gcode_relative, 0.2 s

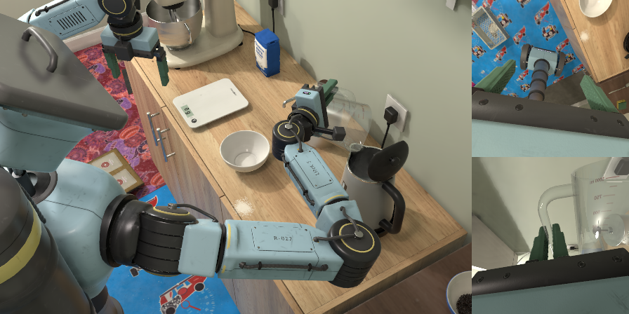R 577 -417 1195, 96 -28 -3, -9 -19 -98, 9. L 422 -8 1284, 0 0 -100, 0 -100 0, 110. Camera -395 -546 2056, 62 25 -75, 30 -95 -7

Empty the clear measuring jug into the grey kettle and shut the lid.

T1 G91 G1 X4.4 Y36.3 Z-17.3 A-9.7 B3.9 C0.5 S0.1
T2 G91 G1 X0.0 Y0.1 Z0.0
